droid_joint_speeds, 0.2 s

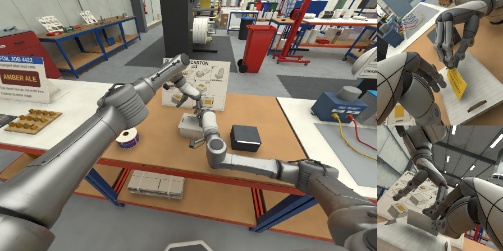R joints 36 41 -65 110 -44 -70 108, 670 -116 969, 81 14 -57, 59 -17 79, 0, tips 17 41 134, 26 55 135, 7 52 135, -11 47 61. L joints 86 6 -51 28 102 -84 -75, 736 -82 965, 0 1 -100, 33 94 0, 87, tips 6 31 123, 25 -72 136, 6 -72 136, -10 -56 129. Torso joints 725. Base. Camera 139 -10 1427, 72 -7 -69, -9 -100 0

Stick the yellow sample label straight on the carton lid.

[-0.01, 0.00, 0.00, -0.01, -0.01, 0.01, 0.01, 1.00, 0.000, 0.000, 0.000, 0.000, 0.000, 0.000, 0.000, 0.000, 0.000, 0.000, 0.000, 0.000, 0.00, 0.00, 0.00, 0.01, 0.00, 0.00, 0.00, 0.16, 0.000, 0.000, 0.000, 0.000, 0.000, 0.000, 0.000, 0.000, 0.000, 0.000, 0.000, 0.000, 0.000, 0.000, 0.000, 0.00]
